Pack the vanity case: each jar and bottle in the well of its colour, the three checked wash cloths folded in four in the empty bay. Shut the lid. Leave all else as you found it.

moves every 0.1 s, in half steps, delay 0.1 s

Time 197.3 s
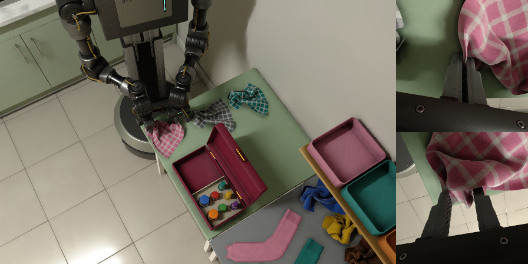C567 R459934438504600494548493413028e400879489 L494935449497600493406495466003e517879528

R509464487503494502500
R517462475502492504525
R526466462504492505500e532490444
R525474464502492504500e534492458
R515488481e520498489
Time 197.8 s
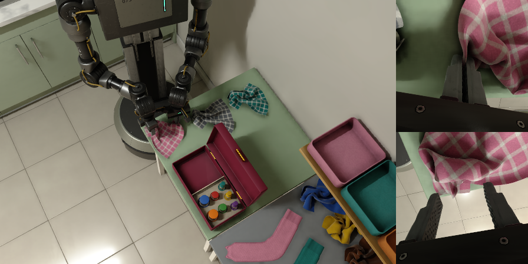C567 R462926433502600496553496415053e402878479 L494935449497600493406495466003e517879528

Re508502513
R499500502e504504519
R502498494500500500507e511502515
R522496469502494504500e537494489
R543496445504490505500
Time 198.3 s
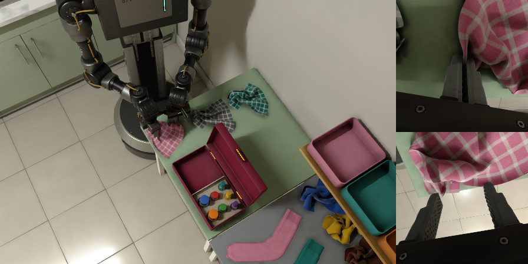C567 R464924430501600497555497416053e405878480 L494935449497600493406495466003e517879528

R554500430504488508500
R551504431504488508500
R543506442503488507500
R531508456501490503500
R522508469499494502500
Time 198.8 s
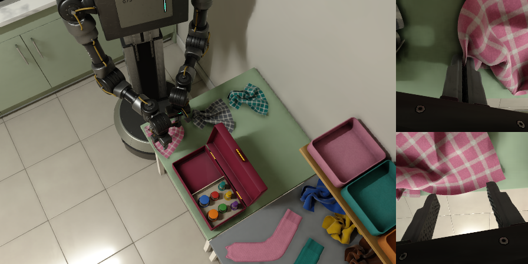C567 R475925416495600500562503422060e423872467 L494935449497600493406495466003e517879528

R514504480
R508500491500498500500
R502500497
R500500500500500500500
hold
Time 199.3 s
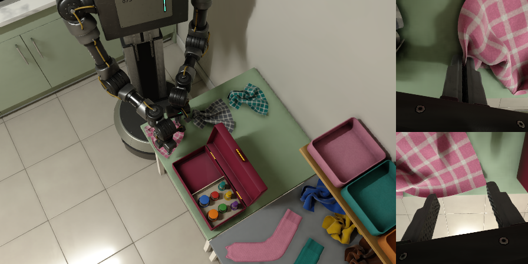C567 R479926410493600500565505424060e428868464 L494935449497600493406495466003e517879528

hold
R500504500500498500500
R502508501500494500500
R503516499499486502500
R504524501499478502500
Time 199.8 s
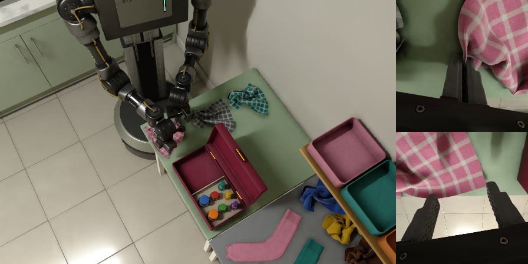C567 R479927410493600500567505425060e428869464 L494935449497600493406495466003e517879528

R506530499499474502500
R506532499497474501500
R502530497498480499500
R498526496500488500500
R496524495
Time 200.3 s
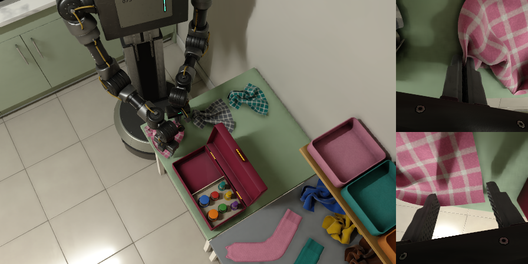C567 R480935409492600498581505441060e428868463 L494935449497600493406495466003e517879528

R497522493
R496518495
R498512496
R497508498
hold
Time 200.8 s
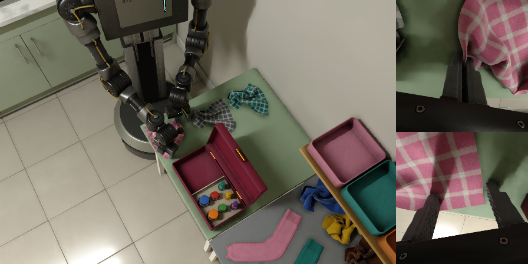C567 R480939408492600498581505442060e429867462 L494935449497600493406495466003e517879528

hold
R498504499500500500494
hold
hold
hold
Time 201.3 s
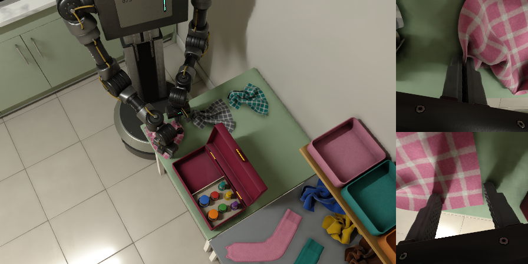C567 R480939408494600497582504442054e429867462 L494935449497600493406495466003e517879528

R497504501501500503494
hold
hold
hold
R497504501500500500494
hold
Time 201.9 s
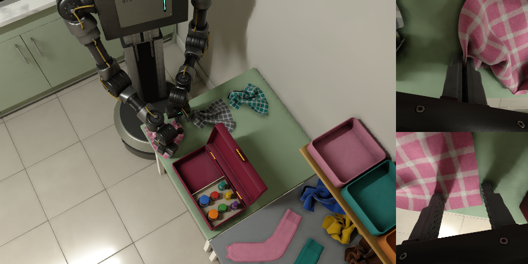C567 R480939408493600497582504443048e429867462 L494935449497600493406495466003e517879528

hold
R496504502501502503497
R496504502501502503493
hold
R494504501502500501494
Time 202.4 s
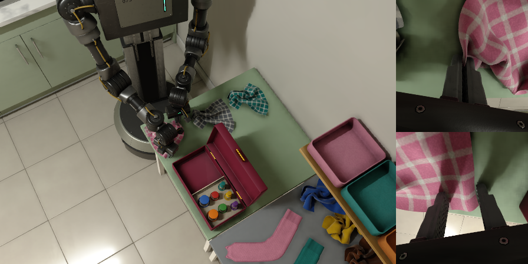C567 R480939408493600496581503442036e429867462 L494935449497600493406495466003e517879528

hold
hold
R497502501501500503493
hold
hold
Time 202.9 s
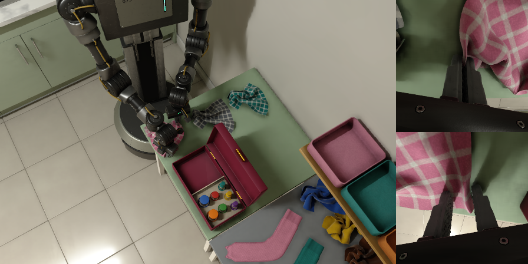C567 R480940408493600497582504442024e429867462 L494935449497600493406495466003e517879528

R497504501500500500494
hold
hold
hold
R500502500500500500494
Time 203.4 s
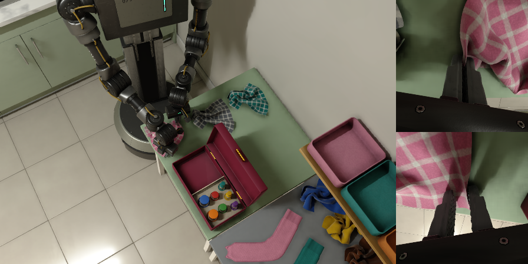C567 R480940408493600497582504442018e429867462 L494935449497600493406495466003e517879528

hold
hold
R500504500500500500495
hold
hold
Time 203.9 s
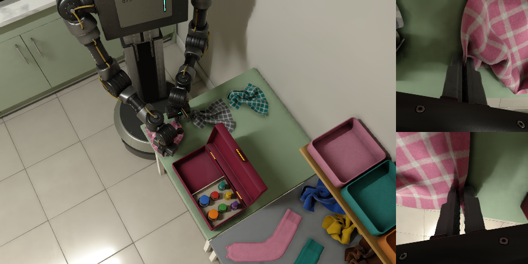C567 R480939408493600497582504442007e429867462 L494935449497600493406495466003e517879528

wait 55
R499502502 L501498498499502497500
R497500501 L503498499499506497500
R496496502498500499500 L504496501501512496500
R496490502498500499495 L506494502501518496500
R495486504499500497500 L507490500500522493500
R496482502498500496500 L509488501500526490500
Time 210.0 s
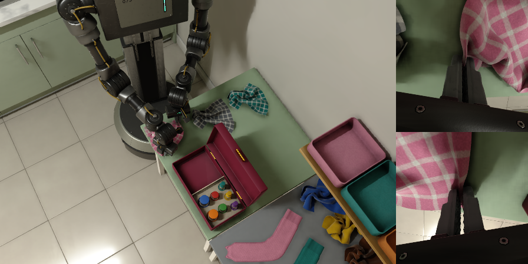C567 R479939408493600497582504442006e428868463 L495934449499600493403497474003e518879527

R495484504498500496500 L510486500500530490500
R495482504498500496500 L510486500498532492500
R493482503498500496500 L510488500497532491500
R492482504498500496500 L510488500498532489500
R492480504499502494500 L510486500498532489500
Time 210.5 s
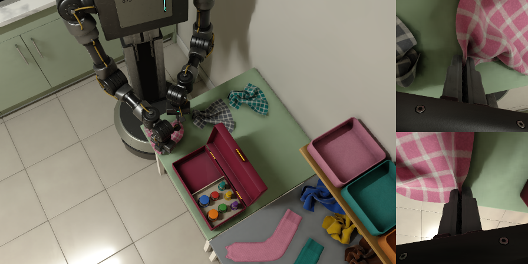C567 R478934409497600495582500442003e424871466 L497930449506599491400506500003e523879526

R492478504499502494500 L510484500497532491500
R491476506497504493500 L510480500494530491500
R489474509494506491500 L510476500492530490500
R488470511492508490500 L509472501491530489500
R484466513492510487500 L509470501491530489500
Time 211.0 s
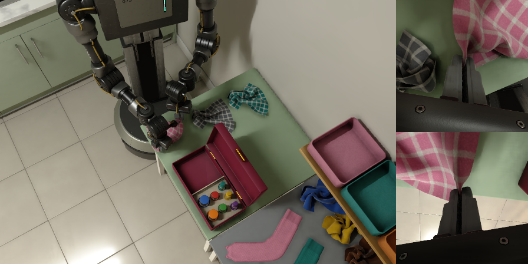C567 R475928410503600492580493440003e419873470 L500926449512598484405516527003e530878525

R484462513490510486500 L509468501491528489500
R482462512489512485500 L509466501489528488500
R484462513489512485500 L506464502488528489500
R482462512488512486500 L507464500487528491500
R483460515488512486500 L506464502487528491500
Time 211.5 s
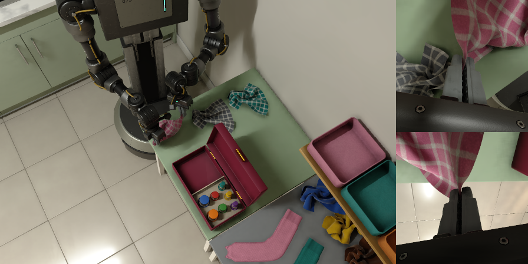C567 R471918414514597482572478434003e411877479 L502917449516594471417529548003e540877525

R481460516489512488500 L504464505487528491500
R480462518489510488500 L500464507489526492500
R478462521489510488500 L499464509489524492500
R480462525489510488500 L496464512487520494500
R479462527491510489500 L494462515489518495500e529490496
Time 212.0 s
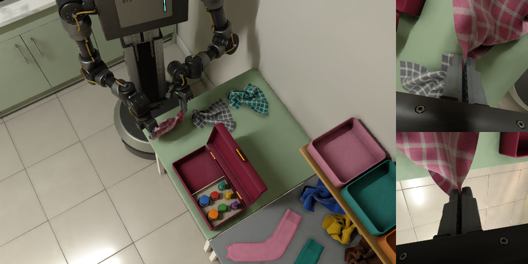C567 R466908418522593470562463431003e399879485 L502908451514589457433541562003e551874523

R478460528490510490500 L493462517489518495500e523492499
R479462530490510490500 L492464519489518495500
R479462530488510489500 L491462516489518495500
R479460530489508488500 L490462518489518495500
R479462530490508490500 L493464517488518496500
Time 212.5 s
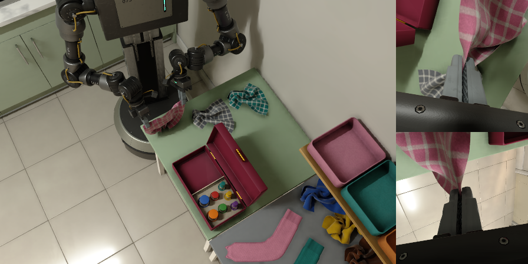C567 R461898426527587459551451430003e378876476 L501898455510583446446551567003e558871522

R482464529491508492500 L493466517488516496500
R481468523493508493500 L493470514491514496500
R487476522495506494500e478470455 L495474511492512497500
R491484516495504497500e487476462 L496482509496510499500
R493490507497502498500e494486477 L498490506497506501500
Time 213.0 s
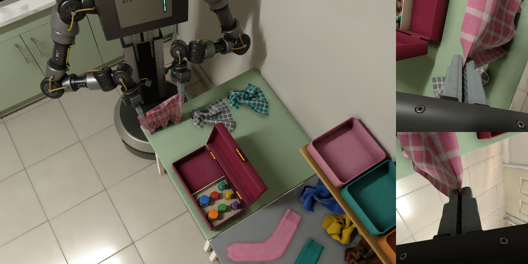C567 R456889433531581450542441431003e364865458 L499889459505577437457559569003e562868520

Re498498496 L499496502498502499500
R500498500
hold
hold
hold
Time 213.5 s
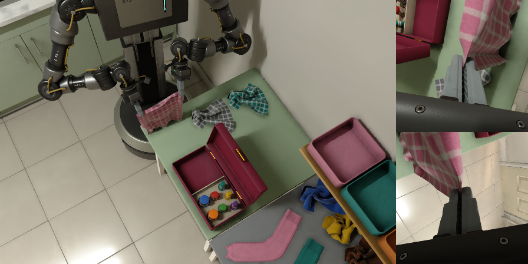C567 R455888434531580449541440431003e363863455 L499888460504576436459560569003e563868520

hold
hold
hold
hold
hold
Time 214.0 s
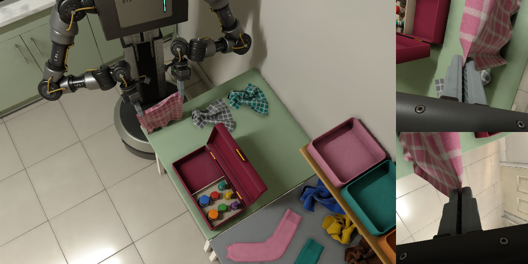C567 R455888434531580449541440431003e363863455 L499888460504576436459560569003e563868520

hold
hold
hold
hold
hold
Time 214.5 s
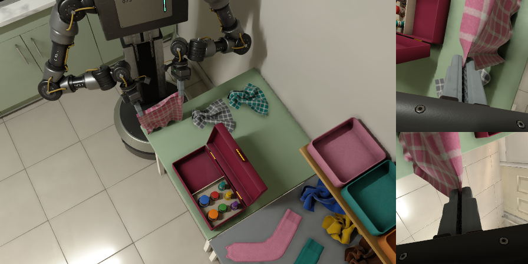C567 R455888434531580449541440431003e363863455 L499888460504576436459560569003e563868520

hold
hold
hold
hold
hold
